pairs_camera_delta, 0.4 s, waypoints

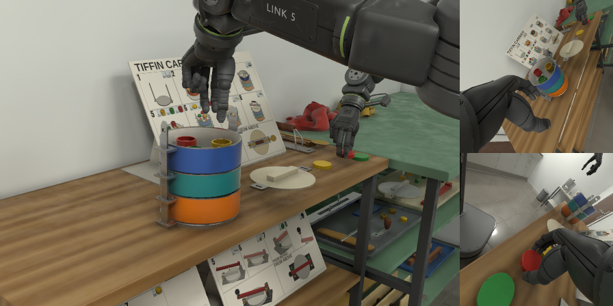R 305 -4 1342, -5 96 28, -51 22 -83, 40, tips 12 11 104, 20 63 105, 5 64 105, -8 34 50, -18 33 45. L -21 -63 742, -3 96 29, 29 29 -91, 46, tips 13 -10 105, 20 -69 105, 6 -69 105, -8 -34 56, -18 -33 50. Base. Camera 414, 3 -95 -29

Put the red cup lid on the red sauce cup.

R: position x=+0 y=-3 z=-1 rotation rx=-0.1 ry=+0.0 rz=+0.0 grip=-14 thumb thumb_x=+2 thumb_y=+23 thumb_z=-4 index index_x=-1 index_y=-10 index_z=-2 middle middle_x=+0 middle_y=-11 middle_z=-3 ring ring_x=+0 ring_y=+1 ring_z=-2 little little_x=+0 little_y=+0 little_z=-1 | L: position x=+0 y=+0 z=+0 thumb thumb_x=+0 thumb_y=+0 thumb_z=+0 index index_x=+0 index_y=+0 index_z=+0 little little_x=+0 little_y=+0 little_z=+0 | base forward=+0 left=+0 turn_left=+0.0
